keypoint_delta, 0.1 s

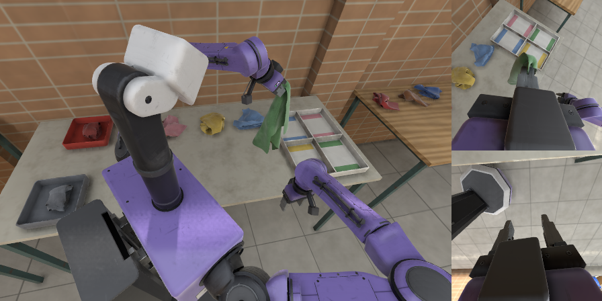R 268 714 354, -1 100 0, 95 1 32, 60. L 190 390 598, 59 71 39, 55 0 -83, 3. Base. Camera 1667, 2 76 65, 100 -3 0

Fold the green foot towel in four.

R499499500500500501500500501 L498499500498500503503500495 B501500443
